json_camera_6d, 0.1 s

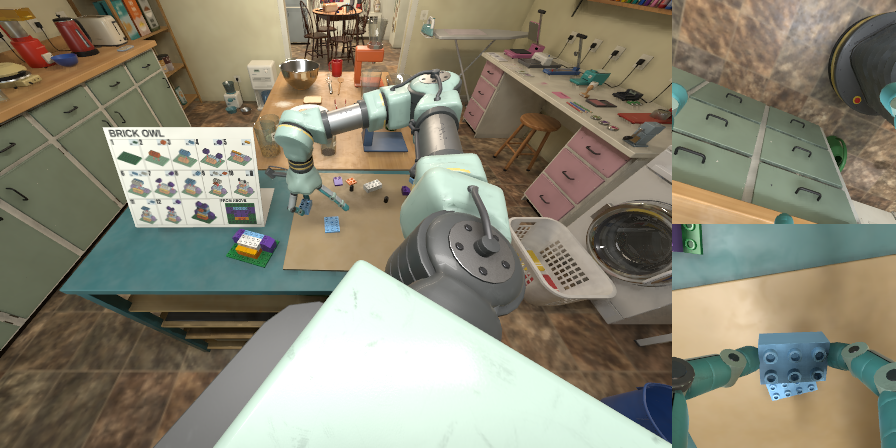R -83 -52 667, 1 60 80, 64 -62 45, 102, tips 0 -26 144, 29 24 149, -98 57 126. L -523 391 116, 0 64 77, 59 -62 52, 142, tips 0 82 147, 71 -41 147, -71 -41 147. Base. Head -54 50. Camera 1436, 0 -64 -77
{"right": {"position": [-0.083, -0.052, 0.667], "rotation": [-0.765, -0.512, 0.389, 0.643, -0.616, 0.455], "gripper": 0.102, "thumb": [0.000, -0.026, 0.144], "index": [0.029, 0.024, 0.149], "middle": [-0.098, 0.057, 0.126]}, "left": {"position": [-0.523, 0.391, 0.116], "rotation": [-0.808, -0.452, 0.377, 0.589, -0.620, 0.519], "gripper": 0.142, "thumb": [0.000, 0.082, 0.147], "index": [0.071, -0.041, 0.147], "middle": [-0.071, -0.041, 0.147]}, "base": [0.000, 0.000, 0.000], "head": [-0.941, 0.873]}

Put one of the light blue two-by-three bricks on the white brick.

{"right": {"position": [-0.122, -0.022, 0.643], "rotation": [-0.743, -0.535, 0.402, 0.670, -0.602, 0.435], "gripper": 0.087, "thumb": [0.000, -0.017, 0.140], "index": [0.020, 0.012, 0.146], "middle": [-0.098, 0.056, 0.126]}, "left": {"position": [-0.523, 0.391, 0.116], "rotation": [-0.808, -0.451, 0.378, 0.589, -0.621, 0.518], "gripper": 0.142, "thumb": [0.000, 0.082, 0.147], "index": [0.071, -0.041, 0.147], "middle": [-0.071, -0.041, 0.147]}, "base": [0.000, 0.000, 0.000], "head": [-0.941, 0.873]}
